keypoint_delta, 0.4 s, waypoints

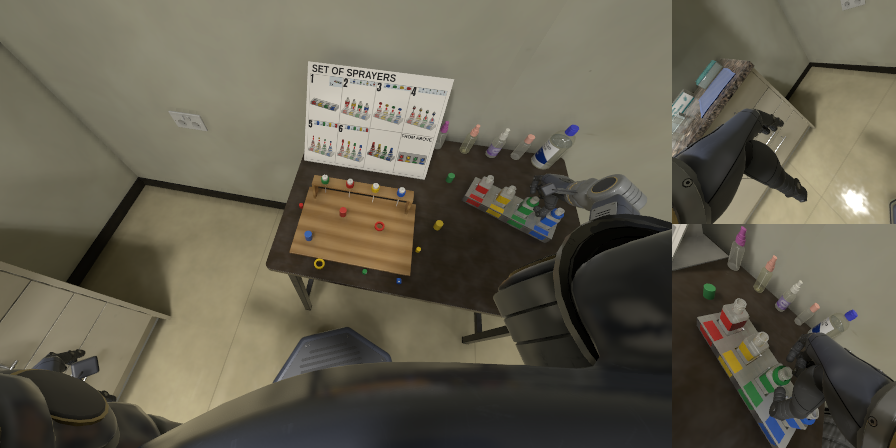R 568 663 427, 0 100 1, 15 -1 99, 26, tips 16 18 107, 17 75 107, 6 43 74, -10 40 65, -21 39 58. L -453 578 -12, 0 100 0, 79 0 -61, 96, tips 15 12 123, 21 -106 124, 4 -106 125, -13 -107 122, -28 -104 102. Base. Camera 742, 0 88 47, 100 0 0

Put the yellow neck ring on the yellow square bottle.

R470463491503500496498500506t500499500i500500500m500500500r500500501l500500501 L500500500 B500500500
